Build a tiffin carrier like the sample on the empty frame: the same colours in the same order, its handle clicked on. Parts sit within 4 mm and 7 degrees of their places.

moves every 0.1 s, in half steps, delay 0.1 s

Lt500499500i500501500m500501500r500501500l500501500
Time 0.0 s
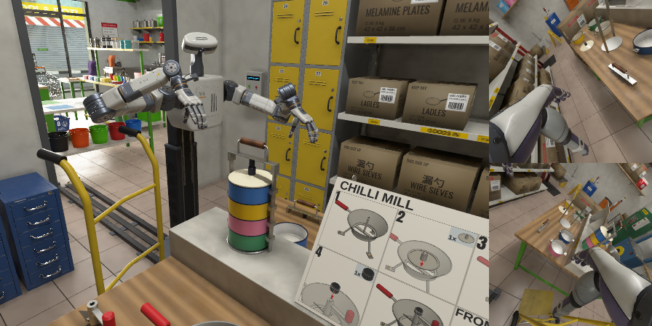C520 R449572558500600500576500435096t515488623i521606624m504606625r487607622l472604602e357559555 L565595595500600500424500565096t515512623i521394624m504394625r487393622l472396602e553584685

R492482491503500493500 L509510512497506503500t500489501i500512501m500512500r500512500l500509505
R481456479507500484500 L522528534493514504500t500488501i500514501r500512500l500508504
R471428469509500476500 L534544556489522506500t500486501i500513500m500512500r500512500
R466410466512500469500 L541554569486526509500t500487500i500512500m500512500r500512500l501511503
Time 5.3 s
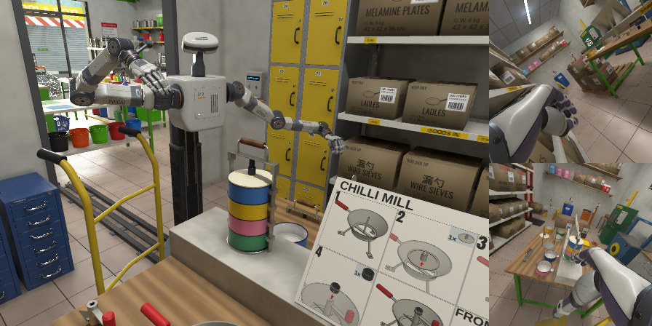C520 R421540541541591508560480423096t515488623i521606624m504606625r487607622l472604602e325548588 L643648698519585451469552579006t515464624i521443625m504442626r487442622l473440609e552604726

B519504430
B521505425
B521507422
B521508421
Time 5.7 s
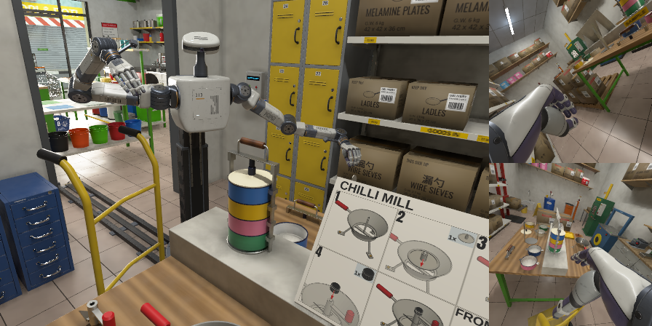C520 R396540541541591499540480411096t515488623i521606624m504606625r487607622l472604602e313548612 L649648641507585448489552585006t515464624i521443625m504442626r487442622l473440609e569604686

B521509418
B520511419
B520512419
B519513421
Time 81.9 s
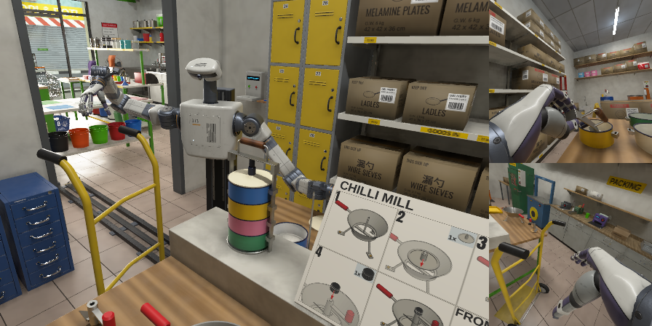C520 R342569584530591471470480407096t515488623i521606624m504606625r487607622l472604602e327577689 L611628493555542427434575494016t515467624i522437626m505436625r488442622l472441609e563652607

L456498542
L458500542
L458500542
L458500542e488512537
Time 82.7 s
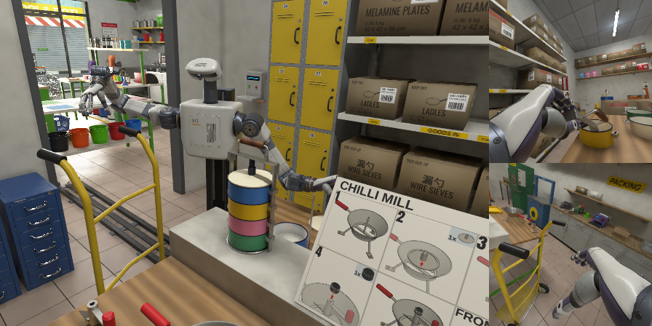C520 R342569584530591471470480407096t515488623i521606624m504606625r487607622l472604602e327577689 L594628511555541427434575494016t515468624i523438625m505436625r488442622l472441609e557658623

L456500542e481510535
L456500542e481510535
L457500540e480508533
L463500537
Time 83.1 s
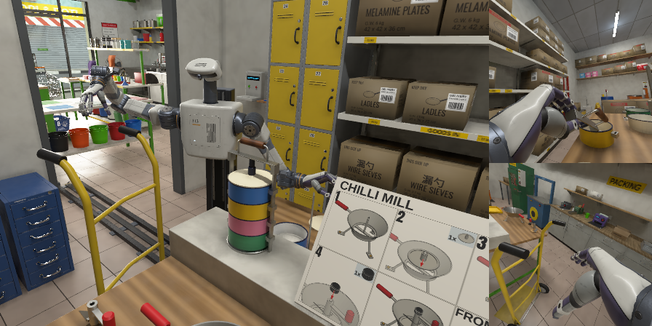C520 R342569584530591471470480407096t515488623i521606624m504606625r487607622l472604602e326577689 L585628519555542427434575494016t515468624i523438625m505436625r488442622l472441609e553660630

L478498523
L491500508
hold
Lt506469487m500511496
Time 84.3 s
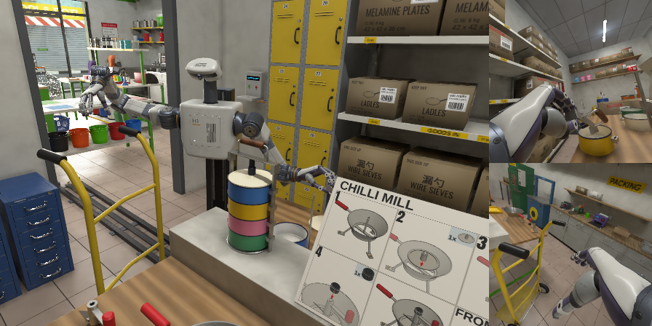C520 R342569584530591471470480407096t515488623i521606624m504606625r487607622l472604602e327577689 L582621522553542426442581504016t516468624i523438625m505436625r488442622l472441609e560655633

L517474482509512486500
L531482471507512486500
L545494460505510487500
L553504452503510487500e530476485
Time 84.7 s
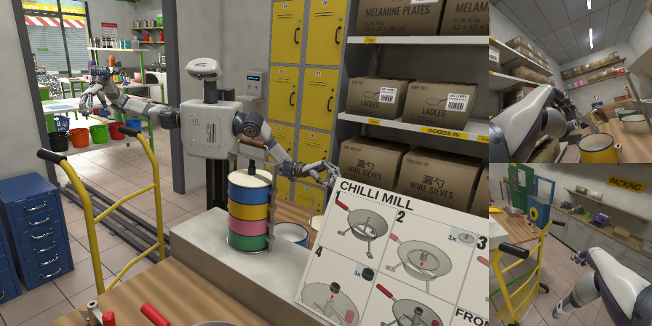C520 R342569584530591471470480407096t515488623i521606624m504606625r487607622l472604602e327577689 L585617518552542425450586513016t516468624i523438625m505436625r488442622l472441609e566650633

L555506451501510487500e527476482
L557506451501510485500e524478478
L557504449501508485500e521482473
L557506449501508487500e518484470
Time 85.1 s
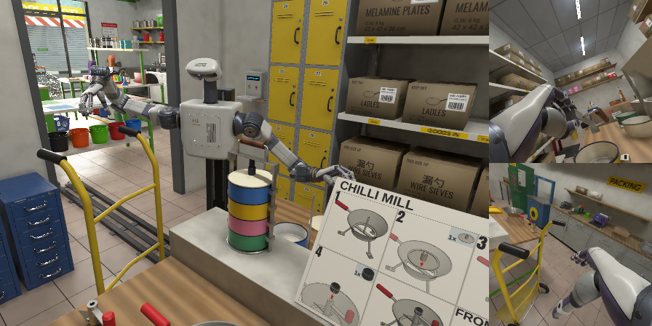C520 R342569584530591471470480407096t515488623i521606624m504606625r487607622l472604602e326577689 L596618508550539423459589518016t516468624i523438625m505436625r488442622l472441609e572645629

L557506449501510487500e515486466
L555506449501510487500e510490463
L553506452501510487500e506494460
L548504457501508487500e501496459
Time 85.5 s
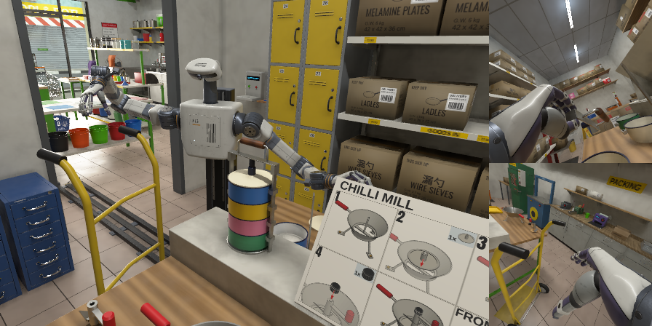C520 R342569584530591471470480407096t515488623i521606624m504606625r487607622l472604602e327577689 L609619495548535420470593523016t516468624i523438625m505436625r488442622l472441609e576641620

L541504463500506490500
L529502473501504494500
L514502487
hold
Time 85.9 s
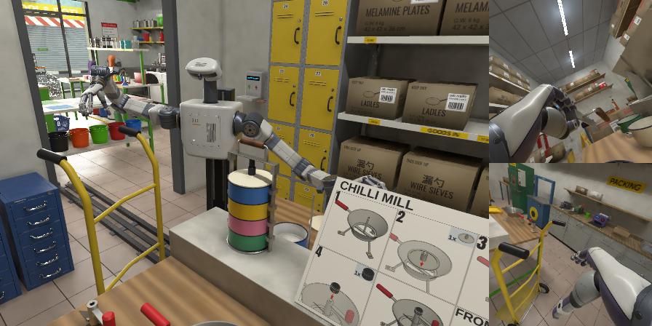C520 R342569584530591471470480407096t515488623i521606624m504606625r487607622l472604602e327576690 L617620488547533418477594525016t516468624i523438625m505436625r488442622l472441609e575641614

hold
hold
hold
R500504500 L500498500
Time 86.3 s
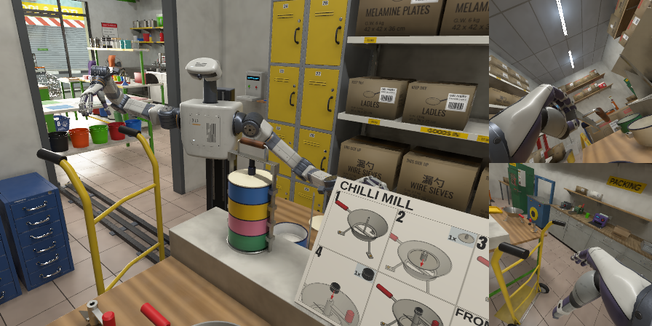C520 R342569584530591471470480407096t515488623i521606624m504606625r487607622l472604602e327576690 L617620488547533418477594525016t516468624i523438625m505436625r488442622l472441609e575641614

R500510500e500510500 Le507504503
R500518500e500520498 Le513506503
R500524500e497528497 Le517506503
R500528500e500532498 Le517506503
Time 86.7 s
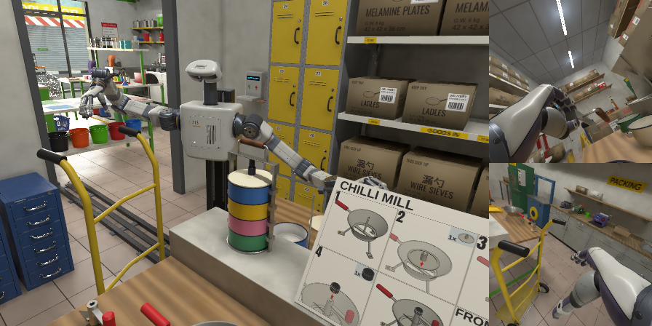C520 R342572584530591471470480407096t515488623i521606624m504606625r487607622l472604602e327580689 L617620488547533418477594525016t516468624i523438625m505436625r488442622l472441609e577642614

R500534502e500536500 Le519508504
R498540502e500540500 L500498502e521510504
R498542500e500542498 Le521510502
R500544500e500542500 Le521510502
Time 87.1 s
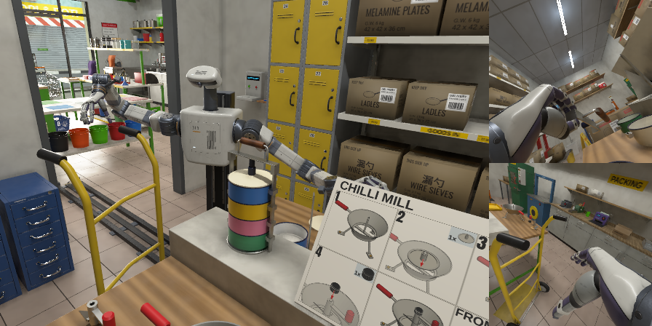C520 R342580584530591471470480407096t515488623i521606624m504606625r487607622l472604602e327588690 L617620488547533418477594525016t516468624i523438625m505436625r488442622l472441609e582643615

R500542500e500542498 Le518510500
R500540500e500540500 Le516512499
R500538500e500540498 Le514512499
R500536500e500538498 Le514512499
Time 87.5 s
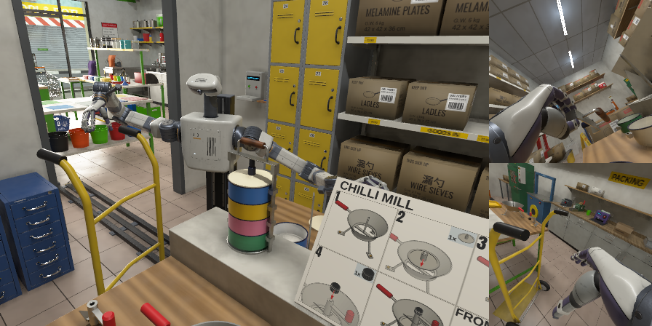C520 R342589584530591471470480407096t515488623i521606624m504606625r487607622l472604602e327596690 L617620488547533418477594525016t516468624i523438625m505436625r488442622l472441609e585646615

R500530500e500532498 Le510510500
R500524500e500524500 L498500500e508510498
R500516500e500516500 Le504508499
R498510500e500510500 L500502500
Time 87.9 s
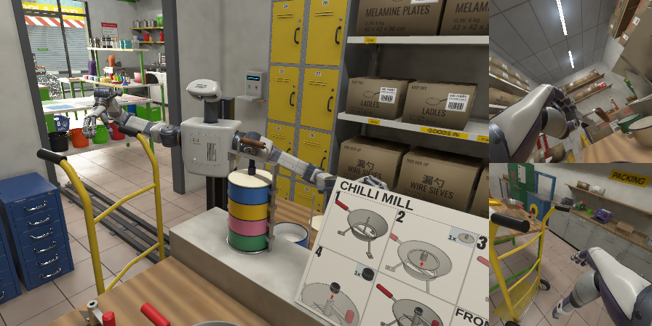C520 R342594584530591471470480407096t515488623i521606624m504606625r487607622l472604602e327601689 L617620488547533418477594525016t516468624i523438625m505436625r488442622l472441609e587647615

hold
R500502500
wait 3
L502498502
L506498507 B500500498
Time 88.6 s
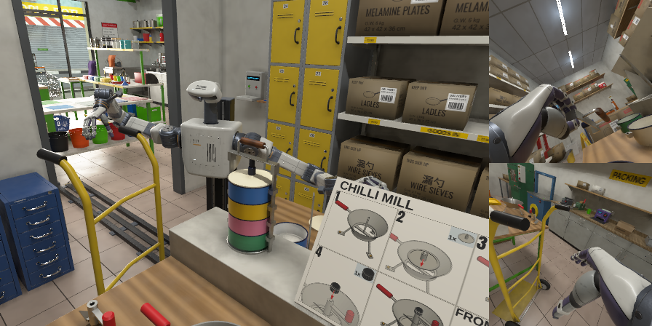C520 R342595584530591471470480407096t515488623i521606624m504606625r487607622l472604602e327602689 L617620488547533418477594525016t516468624i523438625m505436625r488442622l472441609e587648614

L513500514498498498500 B500500495
L519500521 B500500491
L524500526500496500500 B500500489
L529500533500494500500 B500500486
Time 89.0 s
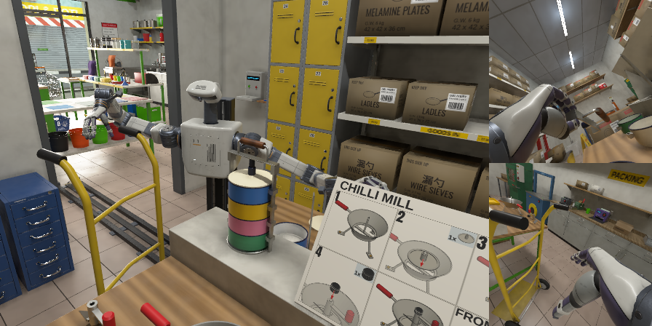C520 R341595586529591471469480407096t515488623i521606624m504606625r487607622l472604602e328602693 L617620488546532417478594524016t516468624i523438625m505436625r488442622l472441609e586649614

L537498537500492500500e500502527 B500500484
L541498540500492500500 B500500482
L545498546500492500500 B500500481
L547500549498492500500 B500500480
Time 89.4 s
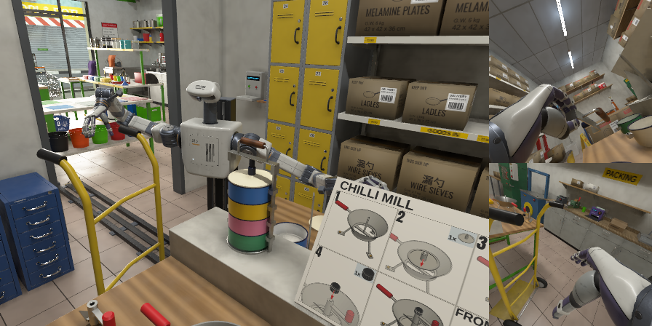C520 R338595592528591469464480409096t515488623i521606624m504606625r487607622l472604602e330602700 L617620488546533418477594525016t516468624i523438625m505436625r488442622l472441609e583650613

L550500553498490500500 B500500478
L550500553500490500500e498504537 B500500477
L550500553500490500500e500500539 B500500477
L550498553500490500500 B500500477
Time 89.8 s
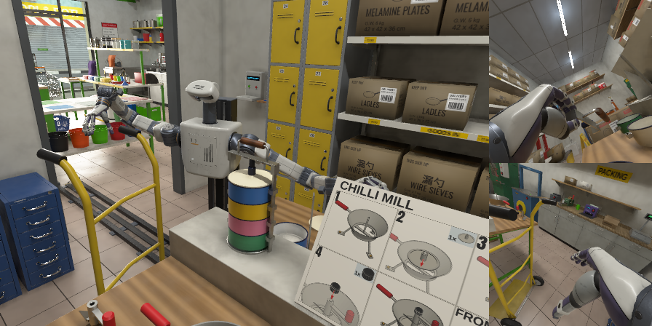C520 R334595601526591467458480411096t515488623i521606624m504606625r487607622l472604602e334602708 L617620488546533418477594525016t516468624i523438625m505436625r488442622l472441609e580652613

L550500553500490500500 B500500478
L547498549500490498500 B500500479
L547500547498492498500 B500500480
L544500544498492500500t506469487m501511495 B500500481
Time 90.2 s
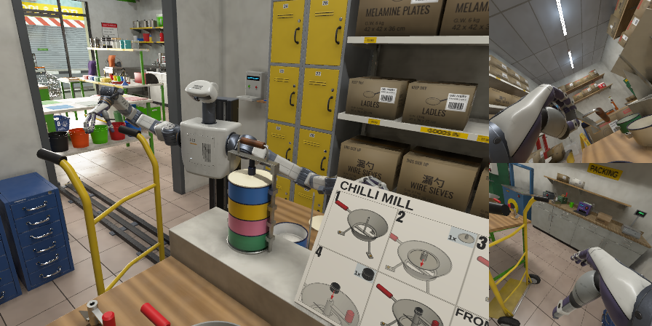C520 R331595609523591466452480414096t515488623i521606624m504606625r487607622l472604602e337602716 L616620488547533418478594525016t516468624i523438625m505436625r488442622l472441609e577653611

L539500539500492500500e500496529 B500500483
L534500534500494500500 B500500485
L529500529500494500500 B500500488
L521500522 B500500491
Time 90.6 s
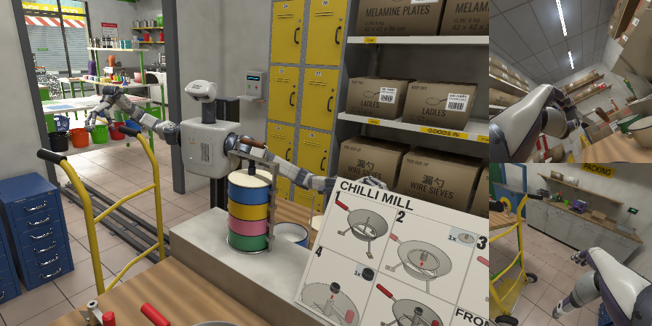C520 R329595615522591465448480417096t515488623i521606624m504606625r487607622l472604602e340602721 L616620488546533418478594525016t517468624i523438625m506437625r488442622l472441609e575653611

L514500516 B500500493
L508498509
L503498503
hold
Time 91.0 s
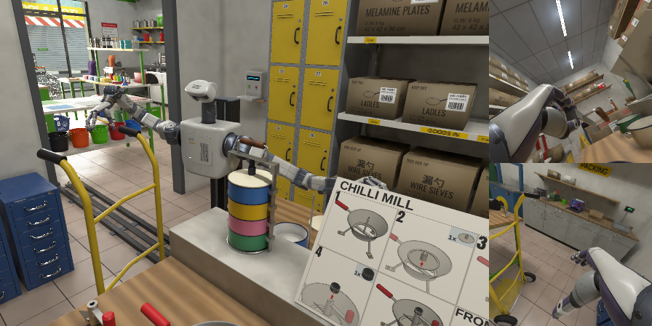C520 R329595618521591464447480418096t515488623i521606624m504606625r487607622l472604602e341602724 L617620488546533418477594525016t517468624i523438625m506437625r488442622l472441609e574653611

L500500500
hold
hold
hold
L509494474502504500500
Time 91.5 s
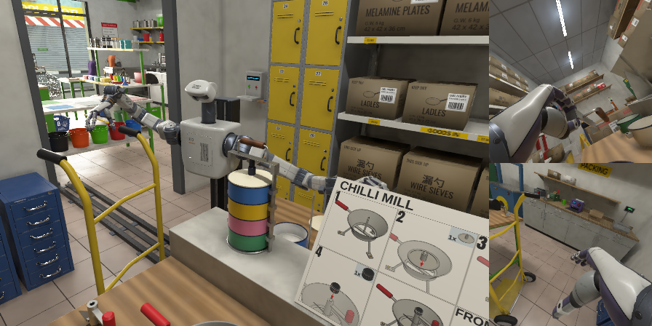C520 R329595618521591464447480418096t515488623i521606624m504606625r487607622l472604602e341602724 L617620488546533418477594525016t517468624i523438625m506437625r488442622l472441609e574653611

L517490445506506499500
L522488430508508500500
L523488428508508500500
L524486429508508500500
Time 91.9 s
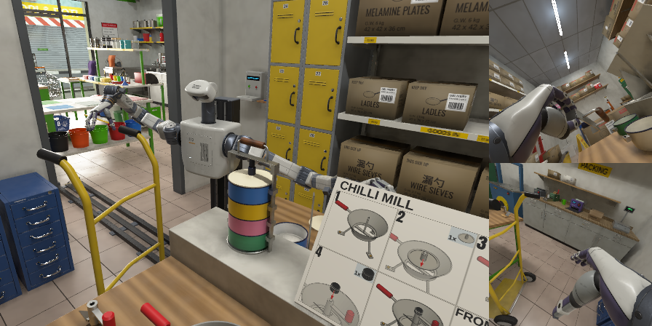C520 R329595618521591465447480418096t515488623i521606624m504606625r487607622l472604602e341602724 L620618477542537417479593530016t517468624i523438625m506437625r488442622l472441609e578645600

L524486429508508498500
L524486429508510498500
L523484428510510500500t504469486i497523490m499510496
L523480428508510500500
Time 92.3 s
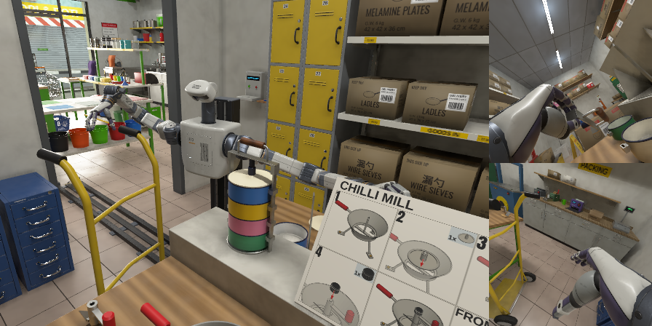C520 R329595618521591464447480418096t515488623i521606624m504606625r487607622l472604602e341602724 L624616464538541417481591536016t517468624i523438625m506437625r488442622l472441609e579637590

L523476434506512501500
L521470444499514504500i500522491
L517468457493514508500
L512474471491512508500
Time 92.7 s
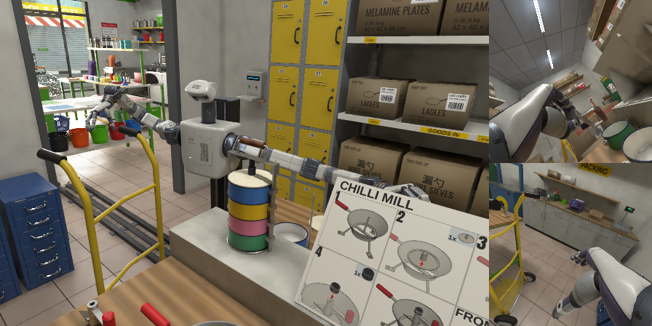C520 R329595618521591464447480418096t515488623i521606624m504606625r487607622l472604602e341602724 L629611449528545415484590541016t518468624i522437626m505438624r488442622l472441609e575624570

L504486479493510508500t502469487i497523490
L500494482493508508500
L503492485494502509500i499522491
L504494489494492511500i504519493m501507497e496486493
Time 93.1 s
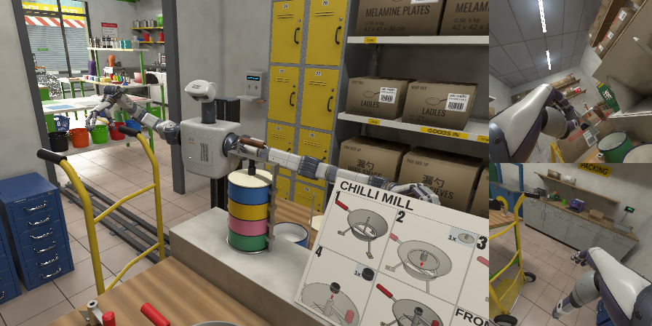C520 R329595618521591464447480418096t515488623i521606624m504606625r487607622l472604602e341602724 L629608445520542412482590539015t518468624i515438625m504439624r488442622l472441609e572619564

L499504488495486515500e500502498
Re500500500 L497510484496486517500t501469487i503520492e494516493
L496512480496486519500
L496516480496486519500t500469487i501522491
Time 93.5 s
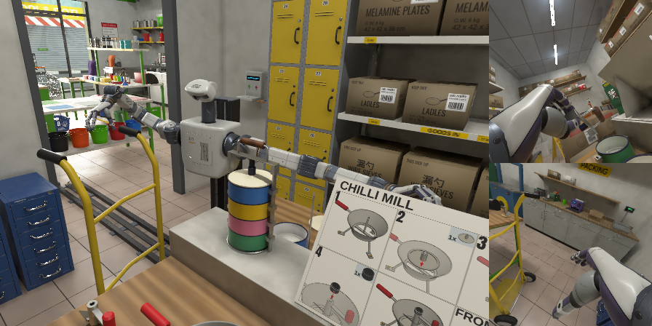C520 R329595618521591464447480418096t515488623i521606624m504606625r487607622l472604602e342602724 L630609442522541412468589533015t518468624i519437625m505438624r488442622l472441609e570620561

L491512479496486517500
L491516479496486517500
L493516477496486517500
L493516477496486517500
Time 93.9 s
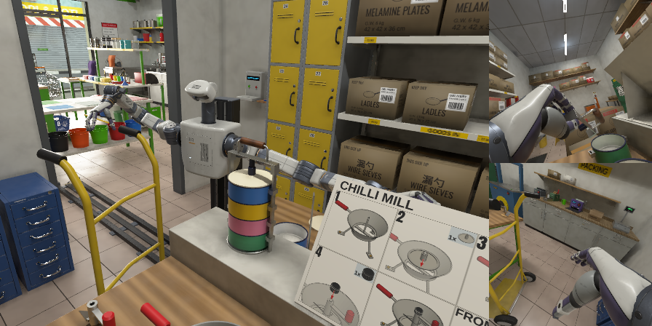C520 R329595618521591465447480418096t515488623i521606624m504606625r487607622l472604602e341602723 L629612438525542413455585528016t516468624i517437625m505438624r488442622l472441609e566625557

L493516477496486517500
L494516481495488515500
L496514482495488515500
L497512484497488513500
